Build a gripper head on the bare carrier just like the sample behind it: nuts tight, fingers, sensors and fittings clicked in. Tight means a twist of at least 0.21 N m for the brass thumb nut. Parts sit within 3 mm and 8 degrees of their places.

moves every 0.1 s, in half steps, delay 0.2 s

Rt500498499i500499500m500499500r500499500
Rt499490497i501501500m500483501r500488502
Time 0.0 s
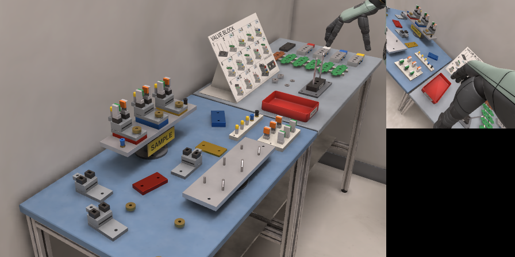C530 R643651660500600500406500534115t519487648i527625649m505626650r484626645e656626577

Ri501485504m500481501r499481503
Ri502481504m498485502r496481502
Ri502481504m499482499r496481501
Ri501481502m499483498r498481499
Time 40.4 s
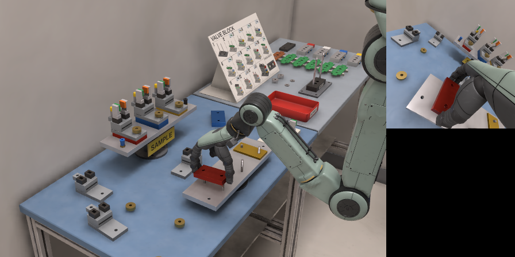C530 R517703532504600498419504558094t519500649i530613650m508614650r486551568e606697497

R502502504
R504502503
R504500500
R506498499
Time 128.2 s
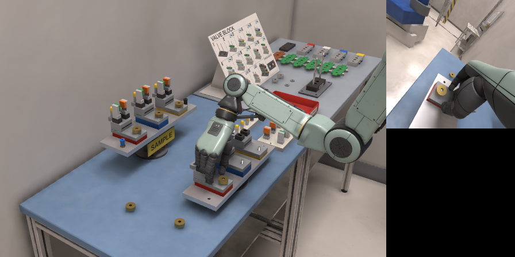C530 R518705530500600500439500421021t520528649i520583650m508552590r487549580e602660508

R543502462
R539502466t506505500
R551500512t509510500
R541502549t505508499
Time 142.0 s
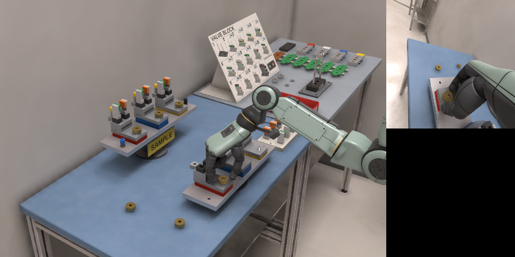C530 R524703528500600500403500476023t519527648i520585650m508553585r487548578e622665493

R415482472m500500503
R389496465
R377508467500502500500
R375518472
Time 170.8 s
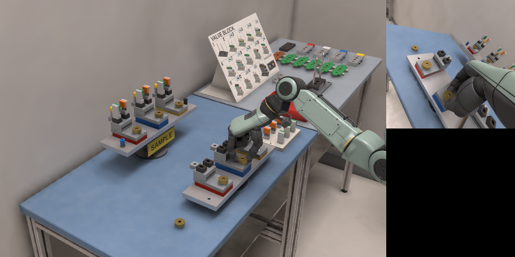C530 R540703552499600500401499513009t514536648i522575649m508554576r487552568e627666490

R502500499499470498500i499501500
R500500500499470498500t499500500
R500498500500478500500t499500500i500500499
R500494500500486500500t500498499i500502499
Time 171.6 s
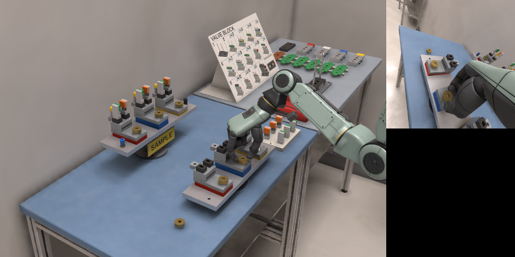C530 R540701552500600500401500485016t515532647i522580649m508553577r487552568e622665496

R479488434500532500500i499499500m500500506r500499505
R474496423500536500500t501501500r500500504
R468502422499536503500
R463506429499536503500
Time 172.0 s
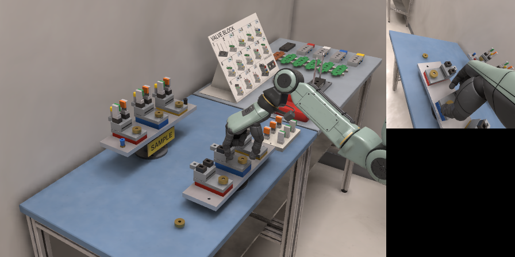C530 R538696543501600500400501501028t519523649i520589650m508552587r487548577e626666491

R460508435500534500500
R454508438500534500500
R449512441499536503500
R442514445499536503500
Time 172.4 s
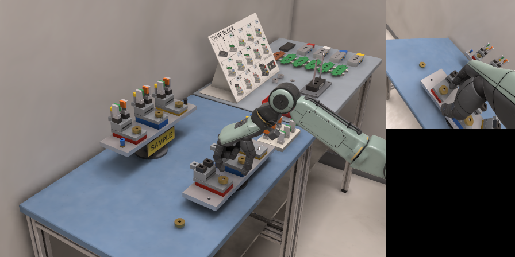C530 R530697527501600500404501528027t519524648i519588650m508552589r487548580e633666486

R438518446498538501500
R429524449498542501500
R417530453500544500500
R416536460500544500500
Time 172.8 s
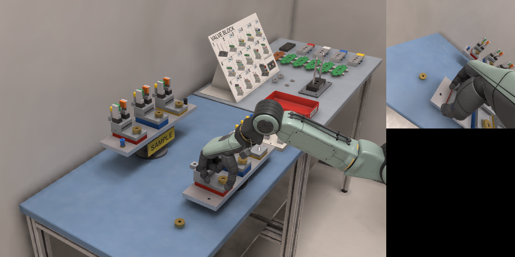C530 R518700514500600500416500554027t519524648i519588650m508552589r487548580e627666489

R420542467501542502500
R434544478499538503500
R452542486498532501500
R471538492500524500500
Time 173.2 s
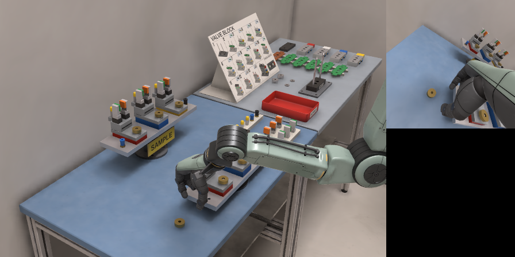C530 R500708505500600500438500579027t519524648i519588650m508552589r487548580e607663488

R485532497501516502500
R496520500499508503500
hold
R502500499500500500500
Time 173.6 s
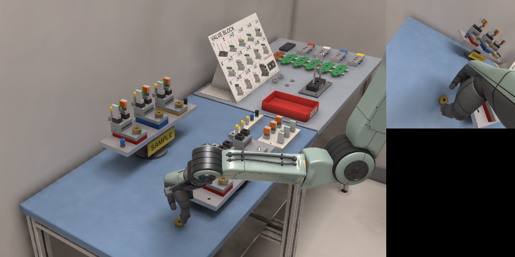C530 R492717503500600500455500589027t519524648i519588650m508552589r487548580e596660486

hold
hold
R503508501
R510520502
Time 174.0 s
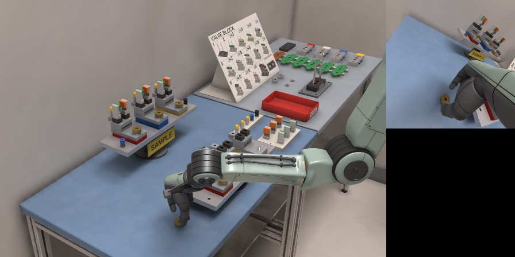C530 R492718503500600500456500590027t519524648i519588650m508552589r487548580e595660485

R512528501
R504528500
R500520500
hold
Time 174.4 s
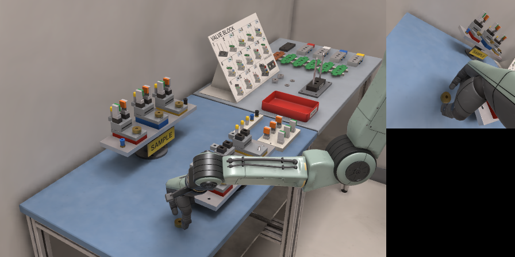C530 R494721503500600500456500590027t519524648i519588650m508552589r487548580e597661486

hold
hold
Rt500501500i500498500
Rt500505500i500495500
Rt500508500i501492500
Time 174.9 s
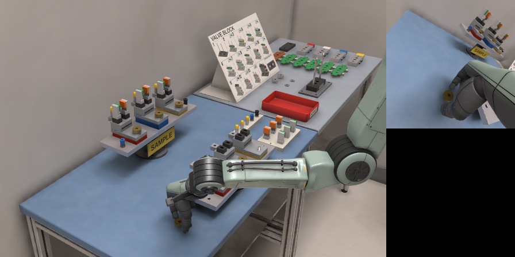C530 R494724503500600500455500590027t519524648i519588650m508552589r487548580e597661486

Rt500511500i501490500
Rt500503500i500496500
Rt500503499i500496499r500500499
Rt501507498i501492498m500500497r500500497
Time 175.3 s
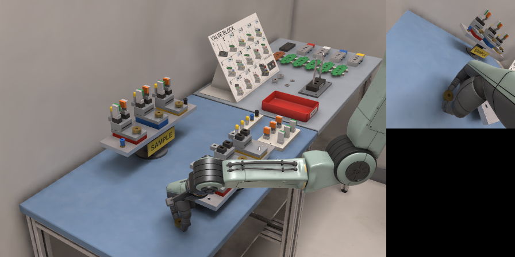C530 R494724503500600500455500590014t519532649i520579650m508552589r487548580e597661486

Rm500500496r500500496
Rt501505499i501496499
Ri501496499m500500496r500500497
Rt501506499i501495499m500500496r500500497
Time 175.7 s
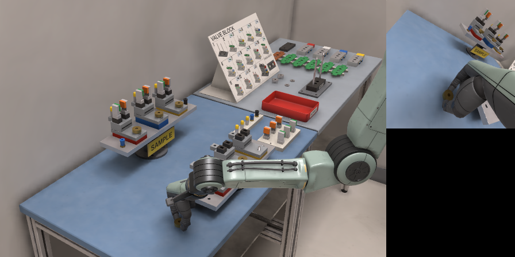C530 R494724503500600500455500590013t519533648i521577649m508552586r487549576e597661486

Rr500500497
R500500500m500500496r500501497
Rt500507499i500494499m500500496r500501497
Ri501493499r500501497
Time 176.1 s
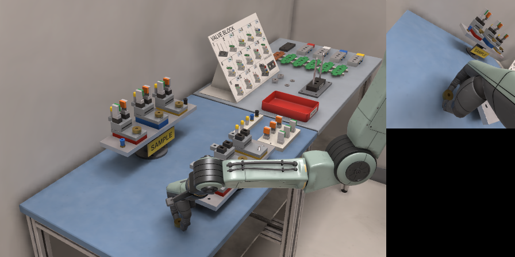C530 R494724503500600500455500590013t520533648i521578650m509552582r487549573e597661486

Rt501508498i501492498m500501497r500501497
Rt501509498i501491498
Rm500501498r500501498
Rt501510498i501491498m500501499r500502498
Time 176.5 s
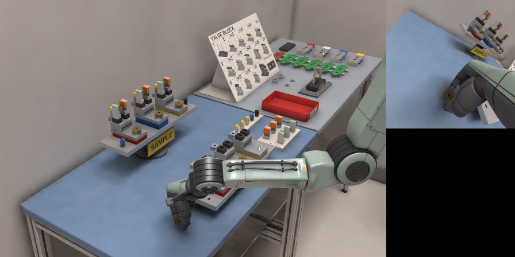C530 R494724503500600500455500590012t519534648i521577650m509553577r487550569e597661486

hold
Ri501490498
hold
R500494500t502511498i502489497
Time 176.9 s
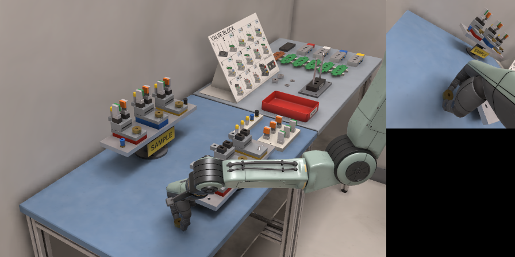C530 R494724503500600500455500590013t519534648i521577650m509554576r487552567e597661486

R500478500
R501456502
R505432506t501512497
R514412513t502514497i502488497
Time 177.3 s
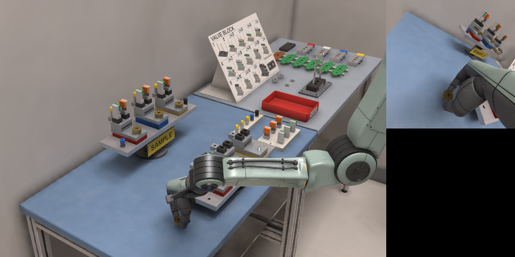C530 R494721503500600500455500590013t519534649i521577650m509554576r487552567e597661486

R525398527t502515496i502486496
R536394544
R552400561
R562414571501504497500
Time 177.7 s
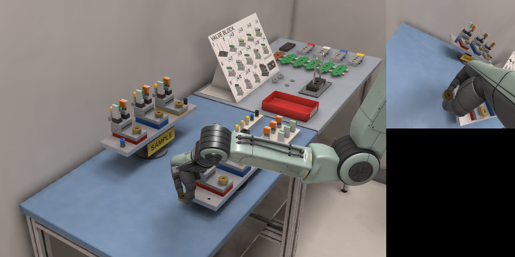C530 R498701508499600500455500590012t519534649i521577650m509554576r487552567e599661487

R567432576501512497500
R568448579501522497500
R574458586501534497500
R580466594501542497500
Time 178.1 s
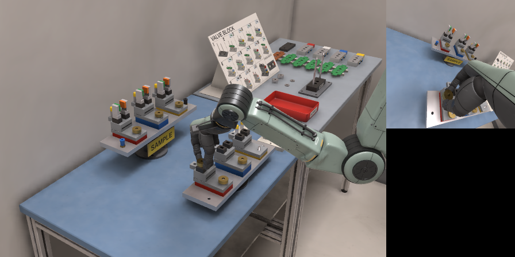C530 R511683523499600500461500592012t519534648i521577650m509554576r487552567e604663490

R585478598501544497500
R587490599502546499500
R587504599502546499500
R587516597501544497500
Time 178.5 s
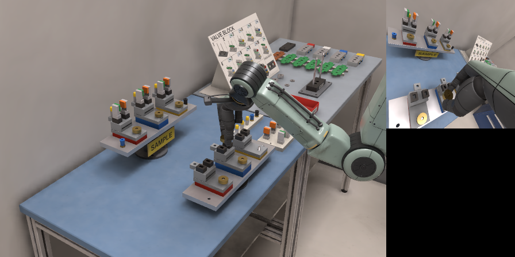C530 R529677543499600499490501600012t519534648i521577650m509554576r487552567e607663494

R583530594501544497500
R577544588502544499500
R566558574504540498500
R550564557503534496500
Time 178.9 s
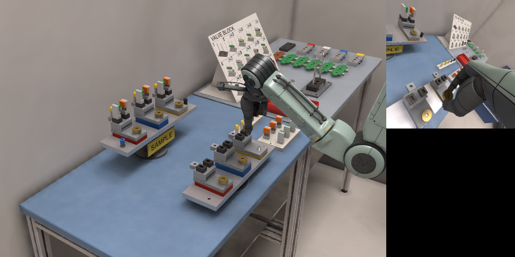C530 R547682564499600499523501597012t519534648i521577650m509554576r487552567e611664497

R532564535501528497500
R516558519502522499500
R506548508502514499500
R502532504502508499500
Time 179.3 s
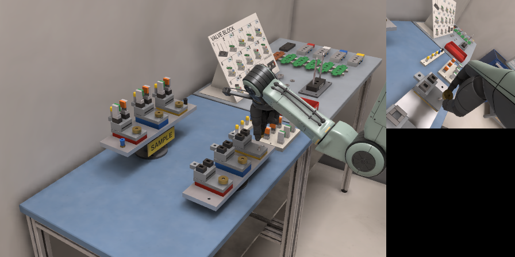C530 R556695574500600499545501589012t519534648i521577650m509554576r487552567e613664499

R501514502
hold
hold
R500500500
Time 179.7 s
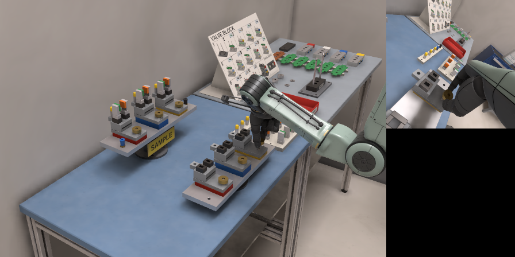C530 R557701575500600500550500587012t519534648i521577650m509554576r487552567e614664499

R500502500
R502506499
R502508499
R500510500
R498510501501498502500
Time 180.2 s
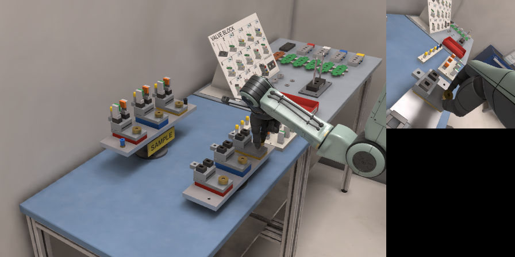C530 R557702575500600500550500587012t519534648i521577650m509554576r487552567e614664499

R500510500
R502510499
R500510500
R500508500
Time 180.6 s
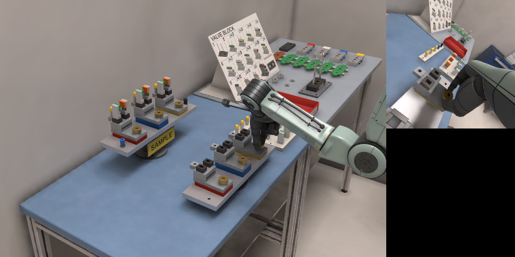C530 R557704575500600500549500587012t519534648i521577650m509554576r487552567e615664498

R500506500t503515496
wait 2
R498504501t502510498i501491498
R498502501t500502500i500498500
R499500503t500499500i500501500
hold
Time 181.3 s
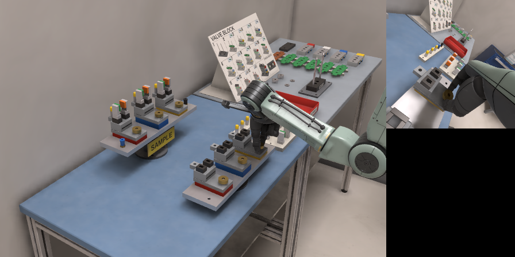C530 R557705575499600500549500587012t519534648i521577650m509554576r487552567e615664498

Rt501500500i500501500
Rt501500500i500501500
R499500498t501497500i500504500
R496500493t500495500i499505500m500499505r500498505
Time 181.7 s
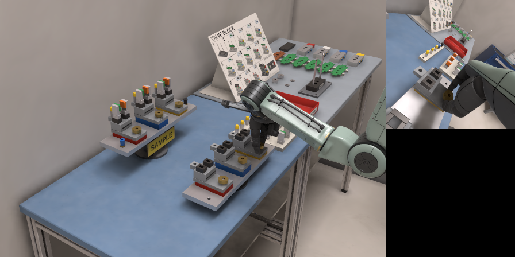C530 R557705575500600500549500587016t519531649i521578650m509554576r487552567e615664498

R493500486t500496500m500499507r500498506
R505500470t500498500m499500507r500499506
R521500458m499500507r500499507
R537502494t500501500i500497499m500500503r500499506
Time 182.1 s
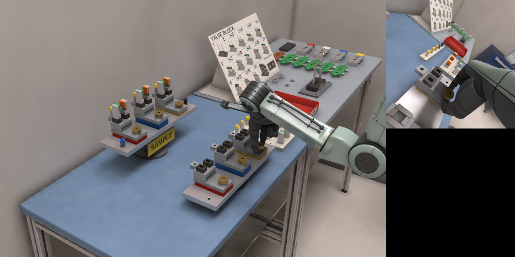C530 R556705573499600500549500587023t519527649i520585650m509553581r487550572e615664498

R544500549m500500503r500498505
R513500556m500500503r500499503
R467500528
R449500524
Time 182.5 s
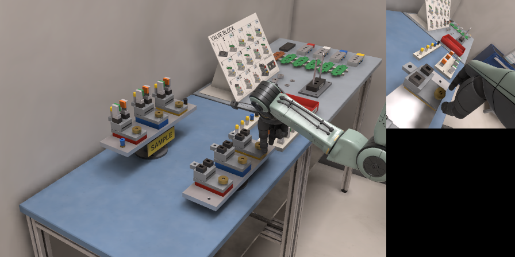C530 R564705576499600500549500587021t519528649i520584650m508553586r487549579e619665495

R452498538t506501500m500500502
R455498508502502499500t509507500
R455500453t506509499
R490502446t501503499
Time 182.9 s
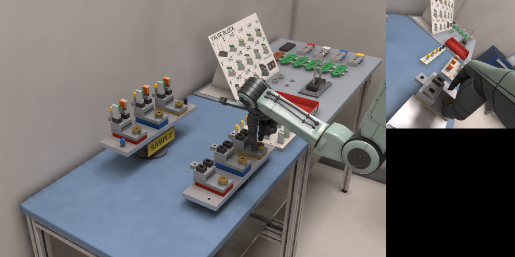C530 R554705581500600500549500587026t518523649i520584650m508552589r487548580e612664501

R534498474t499500500
R550498474t498499500
R544502459
R543502496i500494500
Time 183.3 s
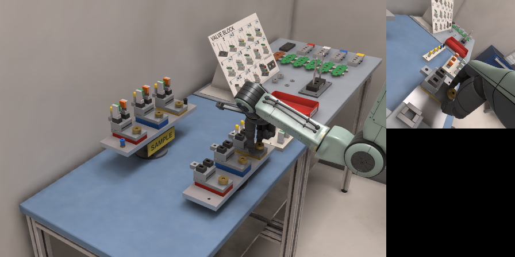C530 R554705573500600501549499587023t521529648i520588650m508553590r487548580e613664499

R545500551i500495500
R513500554i500499500
R466502526
R449500524
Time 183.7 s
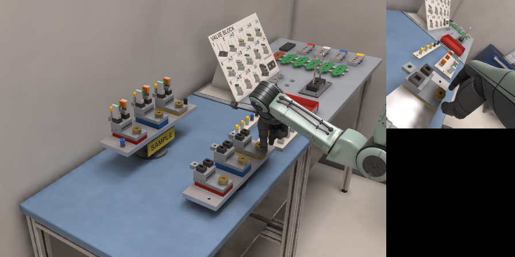C530 R564705576500600500550500587021t520528648i520584650m508553590r487548580e619665495

R455498539
R456500507t508507500
R454500454t506510499
R488500447t502504500
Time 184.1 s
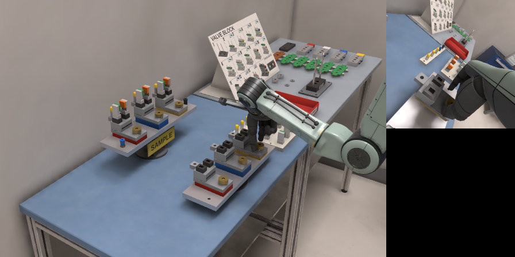C530 R554705581500600500550500587026t518523649i520584650m508553590r487548580e611663501

R535498473t499500500
R550500474
R546502458
R543502496t499499500i500494499
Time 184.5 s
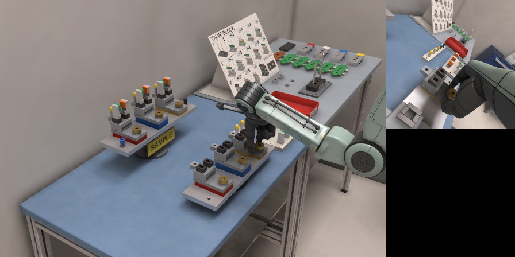C530 R555705573500600501549499587022t521529649i520588650m508553590r487548580e613664499

R545500551
R511500555i500499500
R466502526
R451500523
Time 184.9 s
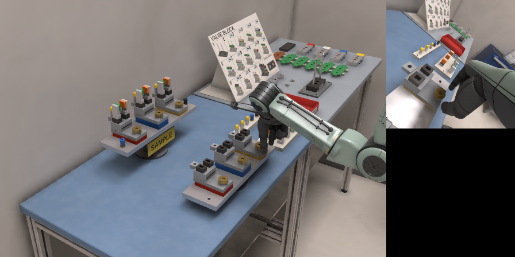C530 R564705576500600500550500587021t520528649i520584650m508553590r487548580e619665495

R455498539t506502500
R455500508t508507500
R454500454t506510499
R490500446t501503500
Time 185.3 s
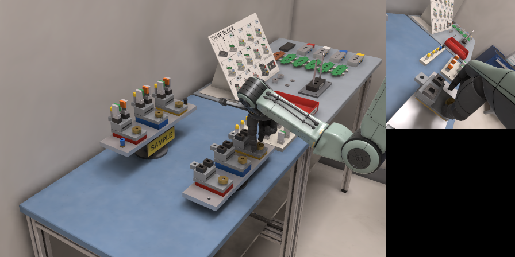C530 R554705581500600500550500587026t518523649i520584650m508553590r487548580e611664501

R535498473t499500500
R550500474t498499500
R545502461
R543502496
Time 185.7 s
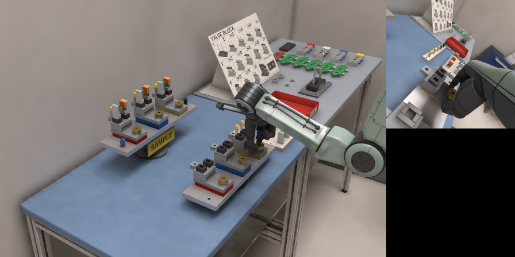C530 R555705573500600501549499587022t521529649i520588651m508553590r487548580e613664499

R544500549i500495499
R511500555i500499500
R466502526
R452500525
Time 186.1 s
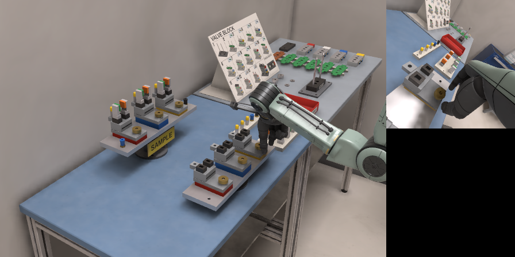C530 R564706576500600500550500587021t520528648i520584650m508553590r487548580e619665495

R455498539
R455500508t508507500
R452500455t506510500
R467500445t502504500
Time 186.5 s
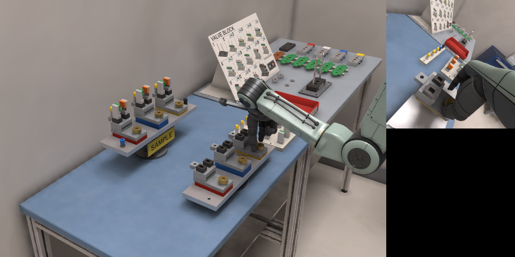C530 R554706581500600500550500587026t518523649i520584650m508553590r487548580e612664501

R488498472t499500500
hold
hold
R499502503t499499500
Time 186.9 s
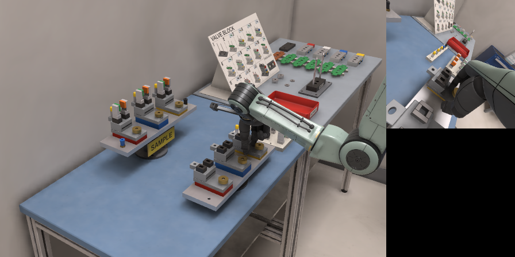C530 R549706573500600501550499587020t521529649i520584650m508553590r487548580e609663500

hold
R511498499
R536498499
R552500491
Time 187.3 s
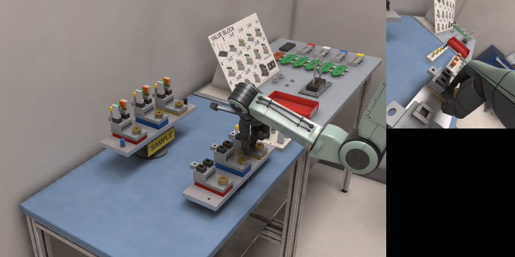C530 R549706573500600500550500587021t520528649i520584650m508553590r487548580e609663500

R550502467
R545502470i499496499
R545500522i499494499
R530500557i500498500
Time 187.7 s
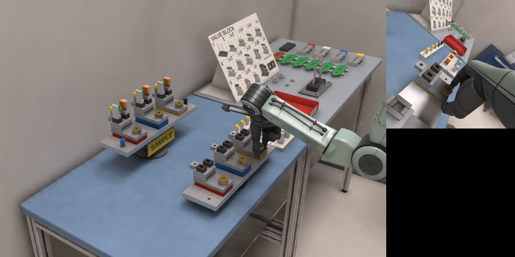C530 R558706570500600500549500587023t520528649i520587650m508553590r487548580e617665496

R486502543
R454502524
R451498532
R456498528t508505500
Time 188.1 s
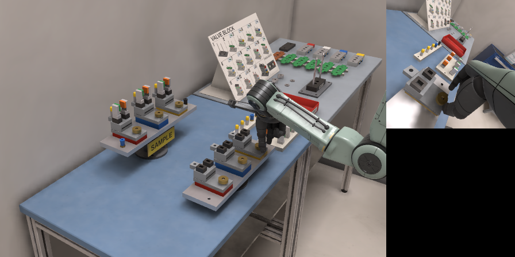C530 R561706578500600499549501587023t514526648i520584650m508553590r487548580e617665497

R453498479t508510500
R466500443t504507499
R512500458t500501500
R546500476t498499500
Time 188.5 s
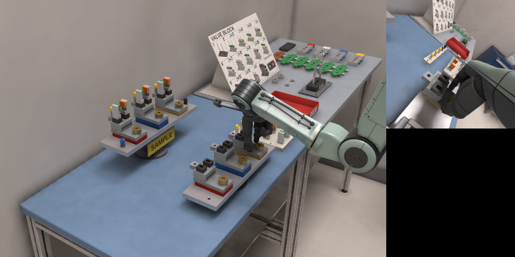C530 R550706577500600500550500587021t521528649i520584650m508553590r487548580e610663502

R550500467
R544502472i499495499
R546502523i500494499
R532500558
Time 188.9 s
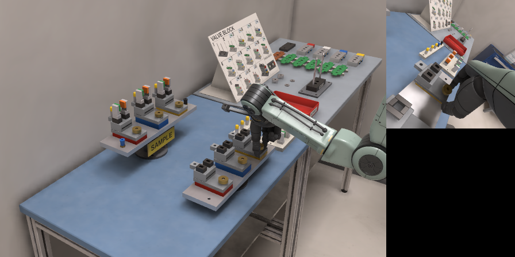C530 R558706570500600500549500587023t520528649i520587651m508553590r487548580e617665496

R487500540i499500500
R453500522i500501500
R451500532
R456498528t508504500
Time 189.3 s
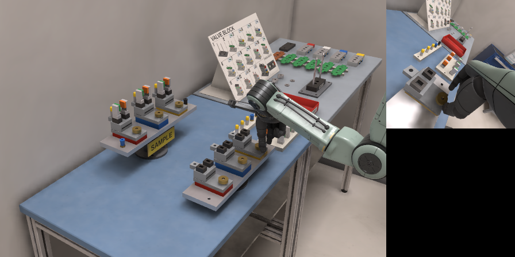C530 R561706577500600499549501587023t514527649i520584650m508553590r487548580e617665497

R453498479t508510499
R469500444
R513500460t500501500
R544498477t498499500
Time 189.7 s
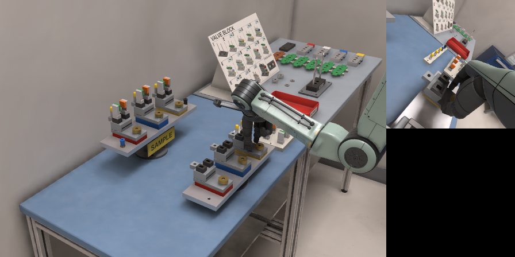C530 R550706577500600500550500587021t521528649i520585650m508553590r487548580e610663502

R550500465i499499500
R544502472i499495499
R546502523i500493499
R530500559
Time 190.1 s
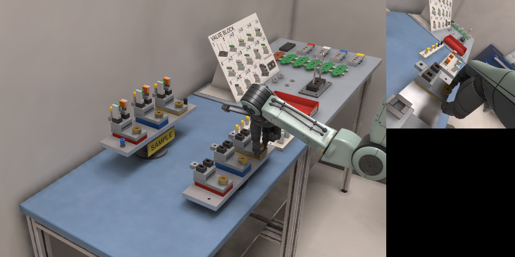C530 R558706570500600500549500587023t520528648i520588650m508553590r487548580e617665496

R488500542i500499500
R456500523i500501500
R451500532
R456500528t508504500
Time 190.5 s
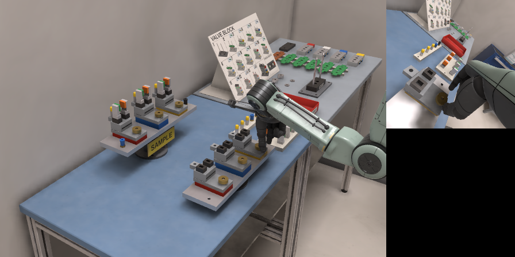C530 R561706577500600499549501587023t514526648i520584650m508553590r487548580e617665497

R453498479t508510500
R467500445t504507500
R513500460t500501500
R546498476
